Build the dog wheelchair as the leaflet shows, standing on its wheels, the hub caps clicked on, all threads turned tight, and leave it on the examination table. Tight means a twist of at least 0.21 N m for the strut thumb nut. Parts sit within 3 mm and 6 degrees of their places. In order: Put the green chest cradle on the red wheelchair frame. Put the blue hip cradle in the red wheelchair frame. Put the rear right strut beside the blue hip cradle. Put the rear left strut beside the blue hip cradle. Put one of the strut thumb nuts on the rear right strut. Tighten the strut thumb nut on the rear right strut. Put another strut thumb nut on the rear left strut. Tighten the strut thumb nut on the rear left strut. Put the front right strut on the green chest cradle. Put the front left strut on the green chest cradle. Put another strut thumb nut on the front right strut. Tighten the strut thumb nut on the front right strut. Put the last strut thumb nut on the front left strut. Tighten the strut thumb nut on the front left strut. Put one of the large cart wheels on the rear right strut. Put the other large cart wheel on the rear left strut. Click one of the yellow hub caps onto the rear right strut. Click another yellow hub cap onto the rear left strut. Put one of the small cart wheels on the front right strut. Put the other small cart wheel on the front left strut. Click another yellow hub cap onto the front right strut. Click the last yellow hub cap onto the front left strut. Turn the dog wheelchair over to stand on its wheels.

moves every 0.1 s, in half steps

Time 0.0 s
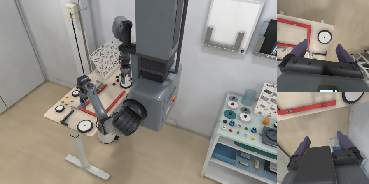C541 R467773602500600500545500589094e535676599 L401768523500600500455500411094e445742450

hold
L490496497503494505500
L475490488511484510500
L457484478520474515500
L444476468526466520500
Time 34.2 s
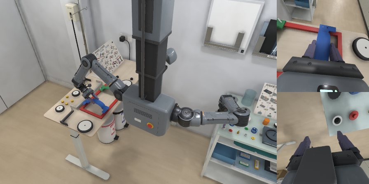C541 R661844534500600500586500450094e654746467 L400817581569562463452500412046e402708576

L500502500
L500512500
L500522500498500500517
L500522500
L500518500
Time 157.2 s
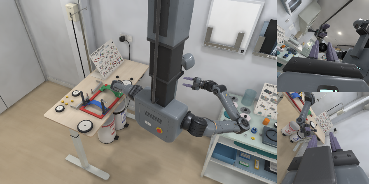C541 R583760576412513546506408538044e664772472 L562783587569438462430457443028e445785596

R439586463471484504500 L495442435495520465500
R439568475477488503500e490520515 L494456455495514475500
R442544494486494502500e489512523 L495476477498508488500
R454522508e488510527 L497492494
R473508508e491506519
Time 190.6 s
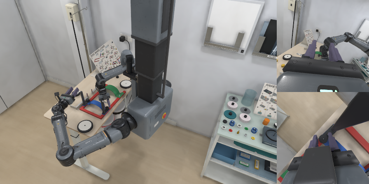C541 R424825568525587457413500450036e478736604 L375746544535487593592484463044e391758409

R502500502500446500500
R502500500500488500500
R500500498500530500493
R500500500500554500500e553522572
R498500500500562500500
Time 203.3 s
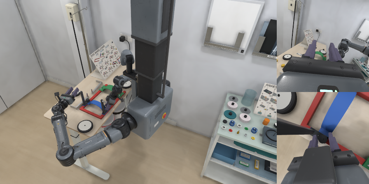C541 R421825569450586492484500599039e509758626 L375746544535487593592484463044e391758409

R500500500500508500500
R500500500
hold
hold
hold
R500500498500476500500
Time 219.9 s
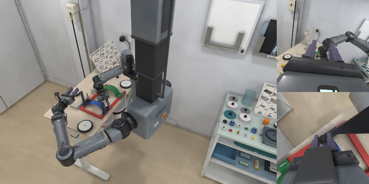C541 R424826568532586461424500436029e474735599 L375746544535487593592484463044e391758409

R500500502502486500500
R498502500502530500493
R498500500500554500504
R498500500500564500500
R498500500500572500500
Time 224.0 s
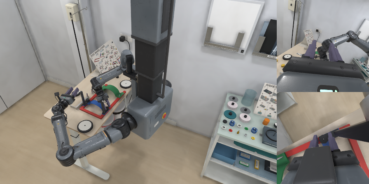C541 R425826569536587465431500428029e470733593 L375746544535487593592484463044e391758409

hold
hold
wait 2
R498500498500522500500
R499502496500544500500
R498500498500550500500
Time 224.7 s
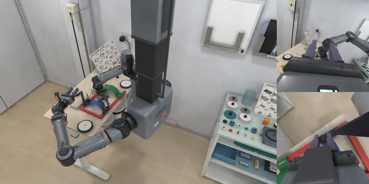C541 R424826568530587460420500440027e475735599 L375746544535487593592484463044e391758409

R498500498500548500500
R498500498498530500500
hold
hold
R498500500500524500500e526510528
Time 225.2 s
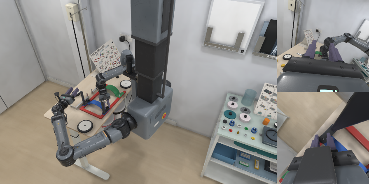C541 R424826568520587455409500459027e481739608 L375746544535487593592484463044e391758409

R498500498500544500500
R498500500498552500500
R498500500498550500500
R498500500500532500500
hold
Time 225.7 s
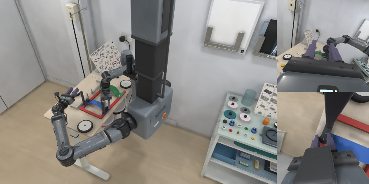C541 R423826568502587450400500496026e493745618 L375746544535487593592484463044e391758409

hold
R500500500500504500510
hold
hold
hold
hold
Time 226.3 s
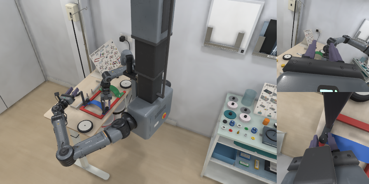C541 R423826568501587450400500497036e494746619 L375746544535487593592484463044e391758409

hold
hold
hold
R501474510 L488518510484500496500
R495446520500500502500 L477534521469500490500
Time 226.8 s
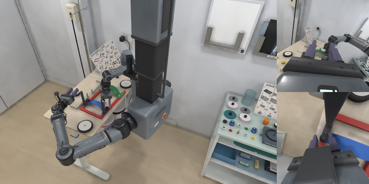C541 R423822569501587450400500498036e494745619 L373749545535494594591478465044e391757410

R471428522498504514500e519464509 L463538531459500490500
R447424515494508527500 L457542536450502493497
R435422503487510539500 L450542537446502498500
R435424491482512544500 L448544539443502504496
R446424478476512545500 L448550539442504510500
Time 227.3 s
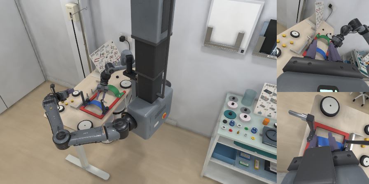C541 R408801570470576443405469508036e503742624 L360761556536537585590463478040e383747429

R462420470472510542500 L446560539443504514500
R480418469468508538500 L449568535447502517500
R494416471467504534500e551536523 L453572530453500520500
R505426478472502526500e546526515 L465566521465500519500
R510442485479500519500 L474556514476500515500
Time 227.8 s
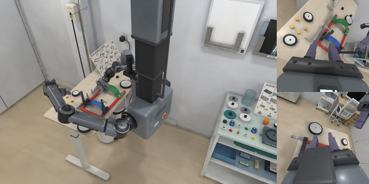C541 R405779563447546429420445524036e516751629 L348779564529573562595471490040e384729463

R505468491488500510500 L485534508487500508500
R501490494
R500500498498500500500
hold
hold
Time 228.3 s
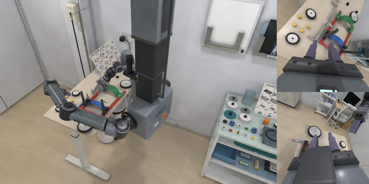C541 R406777562446542427421444526036e519753630 L347781564527576559596473491040e385728468

hold
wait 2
L502502500
hold
L500500500
hold
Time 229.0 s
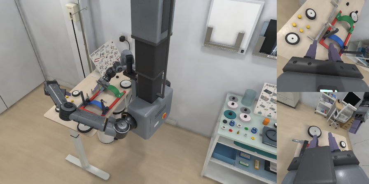C541 R406777562446542427421444526036e519753630 L347782564527576559596473491040e385728468

B500500496
B500500484
B501499468
B502498454
B502498443
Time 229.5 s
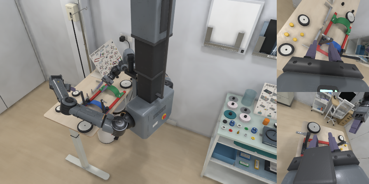C541 R414777574438542434425444535036e531753629 L356781583533576556594473480040e383728480

B502498435
B502498433
B502498436
B502499442
B501499453
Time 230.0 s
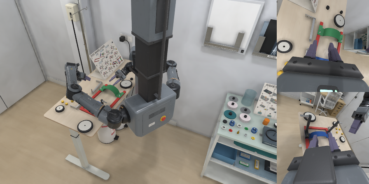C541 R436777597424542450435444552036e563753622 L382782619546576546587473458040e383728513

B501499467
B500499483
hold
hold
hold
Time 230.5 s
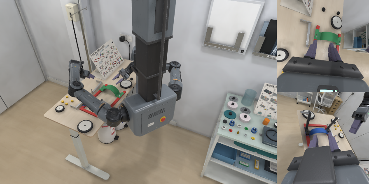C541 R441777600422542454437444554036e571753619 L388782624548576544585473455040e385728521

hold
hold
hold
hold
L490520515492498511500
L482542530483494524500
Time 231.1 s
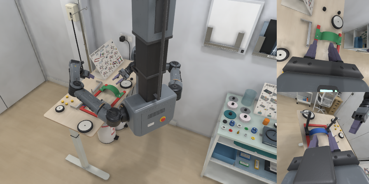C541 R441777600422542454437444554036e571753619 L386783625545578543586475456040e387728523

L481552538479496533500
L477560535480498540500
L482586528485500534500
L489612519492500525500
L494622513496500518500
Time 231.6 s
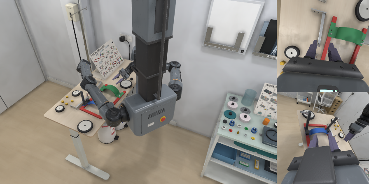C541 R441777600422542454437444554036e571753619 L382805634519593531591495460040e403734541

L496616512498502512500
L501596510499502508500
L501570508
L499538504
L500512502
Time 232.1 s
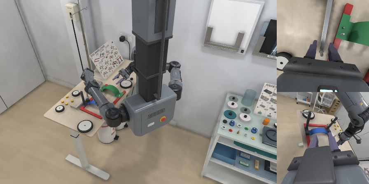C541 R441777600422542454437444554036e571753619 L382827636514595529591500459040e406747545

hold
hold
L502508500
L502516502
L503524505
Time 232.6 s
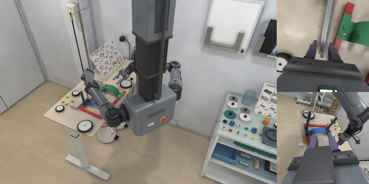C541 R441777600422542454437444554036e571753619 L382829636514595530591500459040e407749546

L503528505500500500461
L502524502
L500514502
L500508502
hold
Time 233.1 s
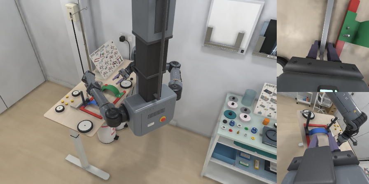C541 R441777600422542454437444554036e571753619 L383834637514595529591500459025e409753547

hold
hold
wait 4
L498498498
hold
hold
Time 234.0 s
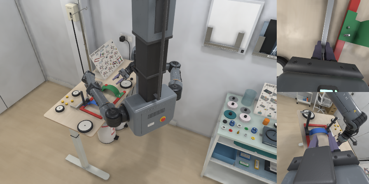C541 R441777600422542454437444554036e571753619 L382834636513595529591500459015e409753547

L500500502
hold
R500498500498500502500 L500494500
R496494501485504506500 L500464498502500498500
R490488503470506510500 L505430497505502493500
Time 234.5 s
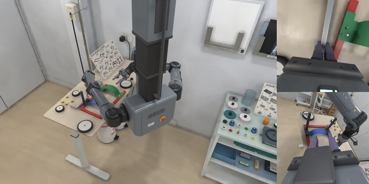C541 R441776600421538453439446558036e572755618 L383831636514594530591500459015e407750546

R483482504460508515500 L516404486512504475500
R481478507451510517500 L532392476520508456500
R481476507447512521500 L541386465525512449500
R481474509445512521500 L548388460526512447500
R482474516443512520500 L552390457526512445500
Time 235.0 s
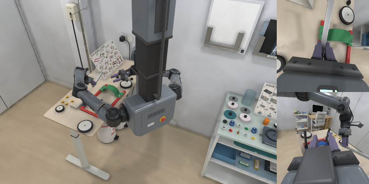C541 R436770602413502451453469583036e573773615 L391802629548576543583476450015e386738526

R479472517444512522500 L551396453528512445500
R477470517444512522500 L549402450528512445500
R475470517445512521500e474574466 L548410448526512445500
R475470521445512521500e469572463 L547414450526512443500
R475470521445514521500e461574458 L543418454526512445500
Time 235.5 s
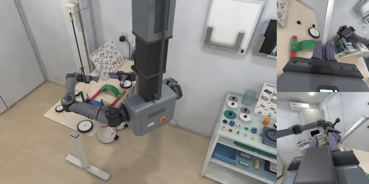C541 R430762607412463471466509594036e567794607 L405776616581531549558453433015e373750503

R473470520443514520500e454572451 L536426457526512447500
R473468520445512521500 L530434460523510451500
R473472520449512519500 L520448471520508460500
R473474516455510516500 L513464480514506470500
R468472510472506512500 L507482491509504481500
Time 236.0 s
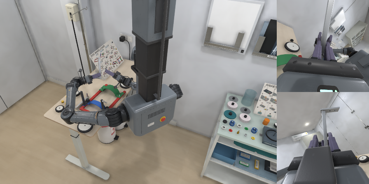C541 R422754613420441505470547583036e552810594 L412759607589488544532449420015e372769494

R467472505489504505500
R479480505 L500498502
R494494501500500500500
hold
R500502498
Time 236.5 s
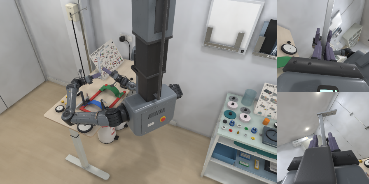C541 R418750614421439509470551581036e546810592 L412759606589484543530449419015e373771494

R498500500
R488494500
R478488501498502500500
R474484500
R474480500498500500463
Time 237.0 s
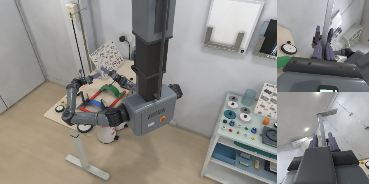C541 R414748614421439510471551581036e542809592 L412759606589484543530449419015e373771494

R477484503
R484488502 L500500500
R492494503
hold
hold
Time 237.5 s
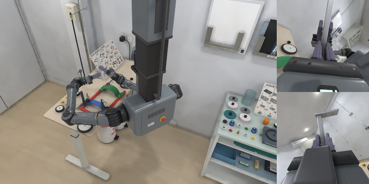C541 R410745614421439510471552580015e538808593 L412759606589484543530449420015e373771494

R500500500
hold
hold
L500500500502500500516
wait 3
R500500500500500500500
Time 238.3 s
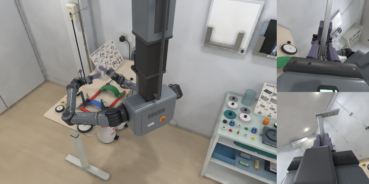C541 R410745614421440510471552580015e538808593 L412759606589484543530449419031e373771494

R500498500 L500500500
hold
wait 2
L470506486
L445502472
L458462480497500504500
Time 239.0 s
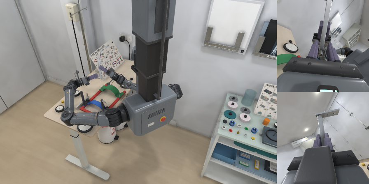C541 R410745614421440510471552580015e538807593 L405759603589485543530449420031e372770491

L488416498497500508500
L505390509497498508500e494454513
R504500503498502500500 L513384510497498508500e495450520
R517504510488508502500 L517382506495498509500e501442522
R535510523477514505500e517528476 L518384503495496509500
